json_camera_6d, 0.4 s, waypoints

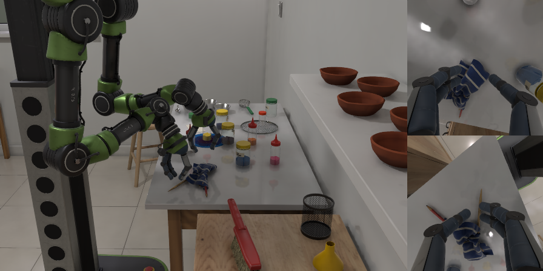R -93 137 1472, 2 93 37, -87 -17 46, 15, tips 0 -17 145, 12 16 147, -12 15 146. L 0 43 1631, 1 93 37, 98 -9 20, 49, tips 0 34 145, 12 -33 147, -12 -33 146. Base. Camera 728, -1 -93 -37
{"right": {"position": [-0.093, 0.137, 1.472], "rotation": [-0.489, 0.327, -0.809, -0.872, -0.166, 0.460], "gripper": 0.015, "thumb": [0.000, -0.017, 0.145], "index": [0.012, 0.016, 0.147], "middle": [-0.012, 0.015, 0.146]}, "left": {"position": [0.000, 0.043, 1.631], "rotation": [-0.214, -0.360, 0.908, 0.977, -0.087, 0.196], "gripper": 0.049, "thumb": [0.000, 0.034, 0.145], "index": [0.012, -0.033, 0.147], "middle": [-0.012, -0.033, 0.146]}, "base": [0.000, 0.000, 0.000]}

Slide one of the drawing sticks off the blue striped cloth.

{"right": {"position": [-0.090, 0.137, 1.485], "rotation": [-0.532, 0.317, -0.785, -0.847, -0.183, 0.499], "gripper": 0.015, "thumb": [0.000, -0.017, 0.145], "index": [0.012, 0.015, 0.146], "middle": [-0.012, 0.014, 0.146]}, "left": {"position": [0.008, 0.056, 1.629], "rotation": [-0.151, -0.366, 0.918, 0.988, -0.062, 0.138], "gripper": 0.039, "thumb": [0.000, 0.026, 0.144], "index": [0.012, -0.026, 0.146], "middle": [-0.012, -0.026, 0.146]}, "base": [0.000, 0.000, 0.000]}
